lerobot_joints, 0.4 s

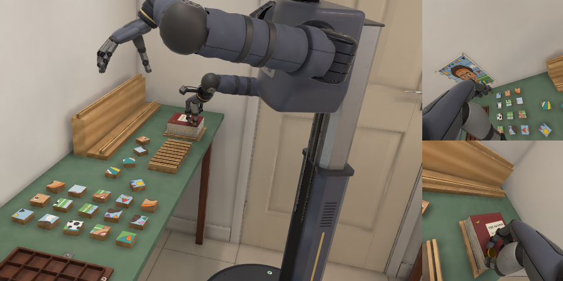R joints -37 24 15 129 -8 -85 75, 264 -444 856, 0 0 -100, 32 -95 0, 6, tips 12 30 125, 21 58 124, 7 45 70, -10 42 62, -21 40 56. L joints 99 16 -85 106 64 -94 88, 508 -29 1182, 0 0 -100, -100 0 0, 96, tips 15 12 123, 21 -106 124, 4 -106 125, -13 -107 122, -28 -104 102. Torso joints 794. Base. Camera 466 1025 1470, -17 -89 -42, -98 15 8
{"right_j1.pos": -36.7, "right_j2.pos": 23.8, "right_j3.pos": 15.0, "right_j4.pos": 129.3, "right_j5.pos": -7.9, "right_j6.pos": -85.1, "right_j7.pos": 75.4, "right_grip.pos": 7, "right_thumb_x.pos": 11.6, "right_thumb_y.pos": 30.0, "right_thumb_z.pos": 124.8, "right_index_x.pos": 20.8, "right_index_y.pos": 58.1, "right_index_z.pos": 124.0, "right_middle_x.pos": 6.7, "right_middle_y.pos": 44.8, "right_middle_z.pos": 69.8, "right_ring_x.pos": -9.8, "right_ring_y.pos": 42.0, "right_ring_z.pos": 62.0, "right_little_x.pos": -21.1, "right_little_y.pos": 40.3, "right_little_z.pos": 56.2, "left_j1.pos": 99.4, "left_j2.pos": 15.6, "left_j3.pos": -85.2, "left_j4.pos": 105.7, "left_j5.pos": 63.6, "left_j6.pos": -94.2, "left_j7.pos": 88.0, "left_grip.pos": 100, "left_thumb_x.pos": 15.0, "left_thumb_y.pos": 12.0, "left_thumb_z.pos": 123.1, "left_index_x.pos": 21.1, "left_index_y.pos": -105.6, "left_index_z.pos": 124.2, "left_middle_x.pos": 4.0, "left_middle_y.pos": -106.2, "left_middle_z.pos": 125.3, "left_ring_x.pos": -12.6, "left_ring_y.pos": -106.9, "left_ring_z.pos": 121.5, "left_little_x.pos": -28.2, "left_little_y.pos": -104.4, "left_little_z.pos": 102.2, "t1.pos": 794.2, "forward.pos": 0.0, "left.pos": 0.0, "turn_left.pos": 0.0}

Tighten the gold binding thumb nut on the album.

{"right_j1.pos": -36.8, "right_j2.pos": 23.8, "right_j3.pos": 15.1, "right_j4.pos": 129.3, "right_j5.pos": -7.9, "right_j6.pos": -85.1, "right_j7.pos": 75.4, "right_grip.pos": 6, "right_thumb_x.pos": 18.0, "right_thumb_y.pos": 28.2, "right_thumb_z.pos": 124.5, "right_index_x.pos": 15.5, "right_index_y.pos": 62.6, "right_index_z.pos": 125.2, "right_middle_x.pos": 6.7, "right_middle_y.pos": 44.8, "right_middle_z.pos": 69.8, "right_ring_x.pos": -9.9, "right_ring_y.pos": 42.0, "right_ring_z.pos": 61.7, "right_little_x.pos": -21.1, "right_little_y.pos": 40.3, "right_little_z.pos": 55.7, "left_j1.pos": 99.4, "left_j2.pos": 15.6, "left_j3.pos": -85.1, "left_j4.pos": 105.8, "left_j5.pos": 63.6, "left_j6.pos": -94.3, "left_j7.pos": 88.0, "left_grip.pos": 100, "left_thumb_x.pos": 15.0, "left_thumb_y.pos": 12.0, "left_thumb_z.pos": 123.1, "left_index_x.pos": 21.1, "left_index_y.pos": -105.6, "left_index_z.pos": 124.2, "left_middle_x.pos": 4.0, "left_middle_y.pos": -106.2, "left_middle_z.pos": 125.3, "left_ring_x.pos": -12.6, "left_ring_y.pos": -106.9, "left_ring_z.pos": 121.5, "left_little_x.pos": -28.2, "left_little_y.pos": -104.3, "left_little_z.pos": 102.2, "t1.pos": 794.3, "forward.pos": 0.0, "left.pos": -0.1, "turn_left.pos": 0.0}
